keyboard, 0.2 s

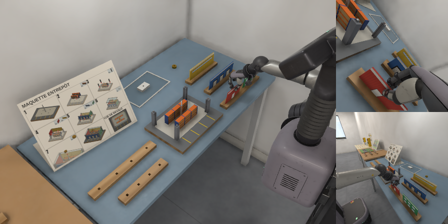R 305 992 1196, 0 100 0, -76 0 65, 1, tips 13 32 104, 19 45 105, 6 45 106, -9 34 52. Base. Camera 1809, -1 69 72, 100 1 0

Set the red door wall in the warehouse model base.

> d1 r24 w1 x1 ring 0 0 -2
